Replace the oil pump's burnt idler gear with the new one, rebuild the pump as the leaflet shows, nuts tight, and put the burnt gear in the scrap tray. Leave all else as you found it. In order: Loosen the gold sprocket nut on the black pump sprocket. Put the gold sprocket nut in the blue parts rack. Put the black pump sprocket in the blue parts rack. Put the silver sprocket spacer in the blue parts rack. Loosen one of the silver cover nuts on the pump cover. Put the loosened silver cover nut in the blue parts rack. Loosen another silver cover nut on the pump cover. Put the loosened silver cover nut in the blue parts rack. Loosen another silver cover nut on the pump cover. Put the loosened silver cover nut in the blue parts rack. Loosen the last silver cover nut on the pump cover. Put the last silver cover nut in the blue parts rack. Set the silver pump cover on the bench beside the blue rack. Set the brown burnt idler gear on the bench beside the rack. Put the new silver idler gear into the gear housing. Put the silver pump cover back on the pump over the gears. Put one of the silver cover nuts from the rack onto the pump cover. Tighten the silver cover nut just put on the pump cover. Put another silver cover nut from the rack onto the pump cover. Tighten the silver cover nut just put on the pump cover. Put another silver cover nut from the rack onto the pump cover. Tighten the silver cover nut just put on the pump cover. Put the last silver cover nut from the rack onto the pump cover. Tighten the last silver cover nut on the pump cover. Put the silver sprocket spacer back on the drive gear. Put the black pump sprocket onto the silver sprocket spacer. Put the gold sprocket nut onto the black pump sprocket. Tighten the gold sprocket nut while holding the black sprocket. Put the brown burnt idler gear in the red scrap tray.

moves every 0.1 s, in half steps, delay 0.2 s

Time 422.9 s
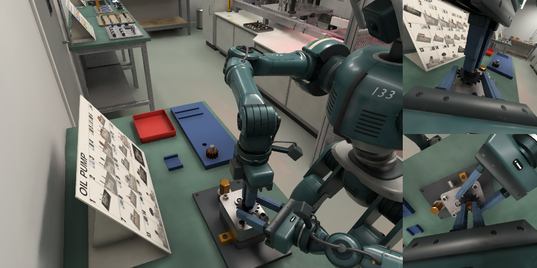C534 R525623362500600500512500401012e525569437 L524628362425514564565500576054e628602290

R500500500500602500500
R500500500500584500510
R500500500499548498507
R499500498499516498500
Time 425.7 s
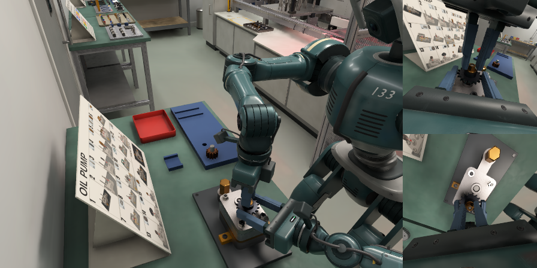C534 R525623362500600500536500593019e524574436 L524628362425514564565500576054e628602290

R500500500500388500500
R500500500498388501500
R500500500498388501500
R500500500501396502500
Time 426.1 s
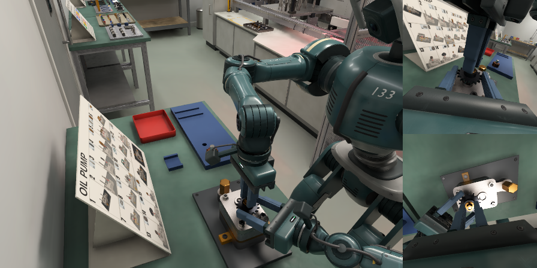C534 R525623362500600500453500588019e524576436 L524628362425514564565500576054e628602290

R500500500501430502500
R500500500500468500487
R500500500500488500500
hold
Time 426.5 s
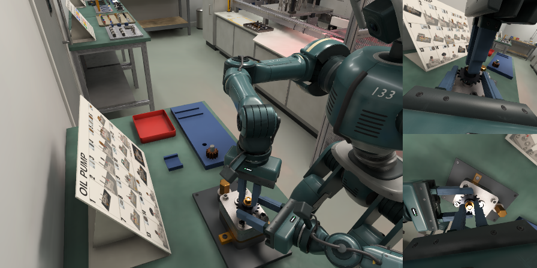C534 R525623362500600500410500543019e524576436 L524628362425514564565500576054e628602290

hold
hold
hold
hold
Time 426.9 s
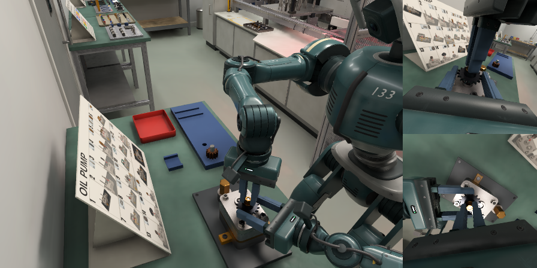C534 R525623362500600500409500541012e524576436 L524628362425514564565500576054e628602290

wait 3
R500500500500550500500
R500500500500600500500
R500500500500614500500
R500500500499616498500
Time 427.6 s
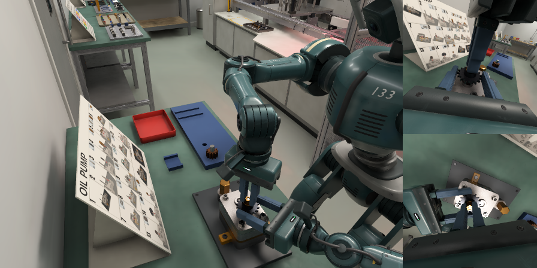C534 R525623362500600500430500572012e524576436 L524628362425514564565500576054e628602290

R500500500499616498500
R500500500502616499500
R500500500502616499500
R500500500500616500500
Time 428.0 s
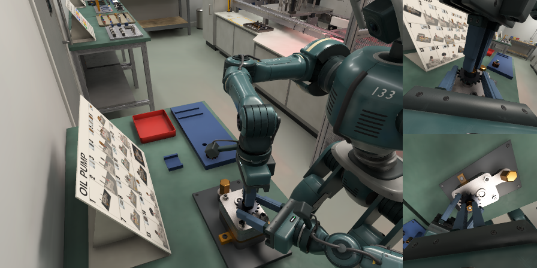C534 R525623362500600500500500600012e524575436 L524628362425514564565500576054e628602290

R500500500500616500500
R500500500499616498500
R500500500499616498500
R500498500500616500500e502484504
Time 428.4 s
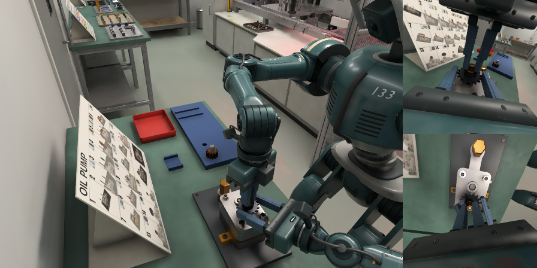C534 R525623362500600500578500562012e524574436 L524628362425514564565500576054e628602290

R500498500500614500500
R500498500500616500500
R500498500500616500500
R500498500500616500500
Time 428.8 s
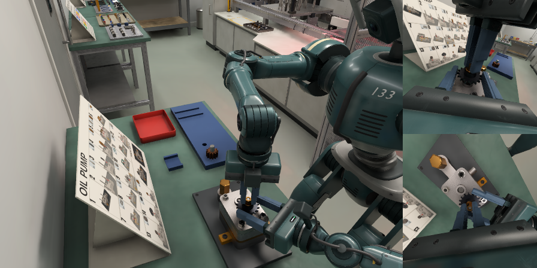C534 R525623362500600500598500478012e525572437 L524628362425514564565500576054e628602290

R500498500499616498500
R500498500499616498500
R500498500501616497500
R499498498502616499500
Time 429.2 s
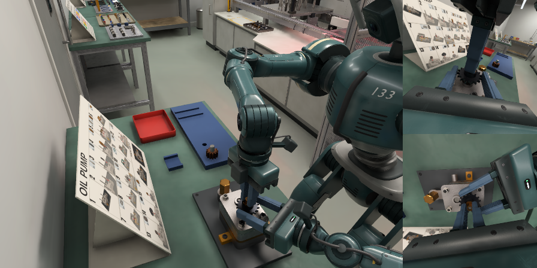C534 R525623362500600500544500410012e525570437 L524628362425514565565500576054e628602290

R499498498500616500500
R500498500500616500500
R500498500500616500500
R500498500500610500500
